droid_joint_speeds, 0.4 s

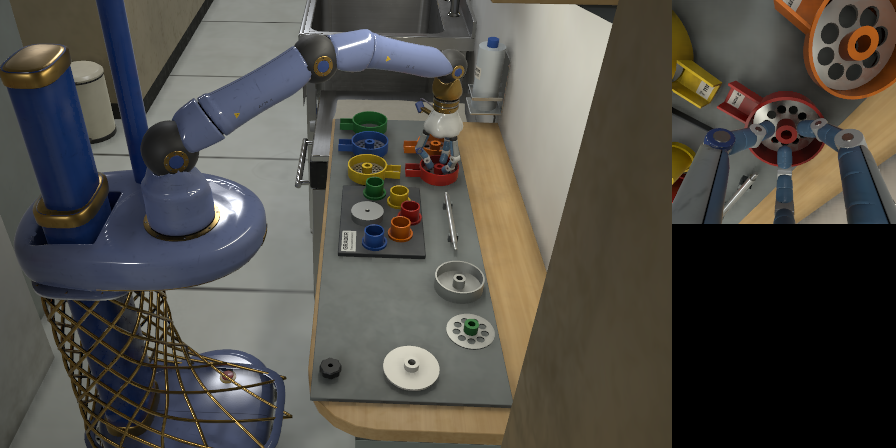R joints -27 60 -3 48 3 72 19, 627 272 908, 0 0 -100, 100 9 0, 29, tips 0 -20 146, 21 14 146, -19 12 146. Torso joints 530. Base. Camera 433 -1093 1742, -3 80 -60, 100 4 0

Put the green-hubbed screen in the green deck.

[0.17, -0.30, 0.00, 0.26, -0.01, 0.04, -0.18, 0.78, 0.000, -0.010, 0.001, -0.004, -0.004, 0.000, -0.003, -0.002, 0.000, 0.000, 0.000, 0.000, 0.000]
